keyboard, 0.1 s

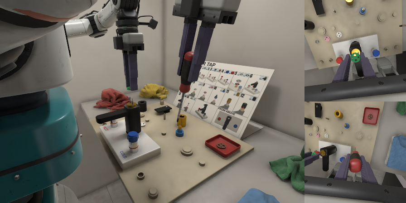R 85 80 389, -11 98 18, 52 21 -83, 29. L -74 149 539, 0 100 0, 48 0 -88, 30. Base. Camera 382, -1 36 93, 100 2 0

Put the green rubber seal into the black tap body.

R> x28 L> f4 x6
